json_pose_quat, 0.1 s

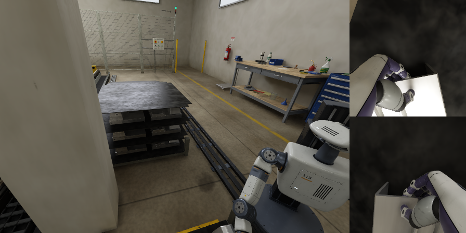R 727 -92 200, 56 70 -45, -4 -52 -85, 3, tips 16 40 121, 23 58 124, 5 59 124, -12 63 122, -24 87 108. L 729 132 200, 48 -73 -48, -2 -56 83, 4, tips 14 -39 122, 20 -58 123, 4 -58 124, -13 -62 123, -27 -81 109. Base. Camera 958 -358 1315, -75 -47 -47, -55 84 4
{"right": {"position": [0.727, -0.092, 0.200], "rotation": [0.463, -0.837, 0.158, -0.245], "gripper": 0.003, "thumb": [0.016, 0.040, 0.121], "index": [0.023, 0.058, 0.124], "middle": [0.005, 0.059, 0.124], "ring": [-0.012, 0.063, 0.122], "little": [-0.024, 0.087, 0.108]}, "left": {"position": [0.729, 0.132, 0.200], "rotation": [0.458, 0.854, 0.105, 0.224], "gripper": 0.004, "thumb": [0.014, -0.039, 0.122], "index": [0.020, -0.058, 0.123], "middle": [0.004, -0.058, 0.124], "ring": [-0.013, -0.062, 0.123], "little": [-0.027, -0.081, 0.109]}, "base": [0.000, 0.000, 0.000]}

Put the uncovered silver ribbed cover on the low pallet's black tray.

{"right": {"position": [0.728, -0.086, 0.200], "rotation": [0.456, -0.842, 0.164, -0.238], "gripper": 0.013, "thumb": [0.016, 0.032, 0.123], "index": [0.024, 0.066, 0.124], "middle": [0.005, 0.067, 0.124], "ring": [-0.012, 0.070, 0.122], "little": [-0.024, 0.091, 0.108]}, "left": {"position": [0.728, 0.126, 0.198], "rotation": [0.450, 0.859, 0.111, 0.216], "gripper": 0.013, "thumb": [0.015, -0.030, 0.123], "index": [0.022, -0.066, 0.124], "middle": [0.003, -0.065, 0.123], "ring": [-0.013, -0.069, 0.122], "little": [-0.026, -0.086, 0.109]}}
